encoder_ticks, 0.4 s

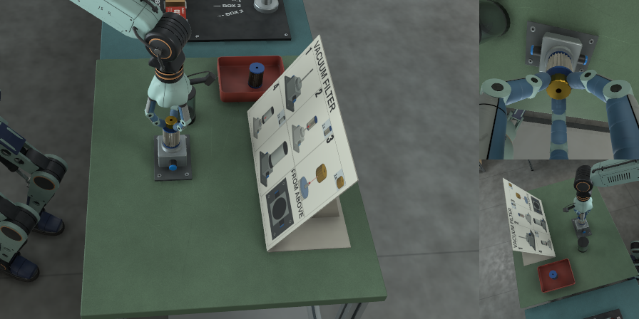R joints 4 34 69 1 68 83, 581 -36 140, 0 1 -100, 5 -100 -1, 21, tips 0 -19 145, 16 9 146, -16 9 146. Torso joints 219. Camera 925 -907 1201, -12 60 -79, 96 28 6
2091,2430,2832,2062,2820,2989,21,0,-19,145,16,9,146,-16,9,146,219

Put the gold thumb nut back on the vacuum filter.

2091,2428,2836,2060,2815,3556,6,0,-5,138,-3,-1,134,3,-3,135,219
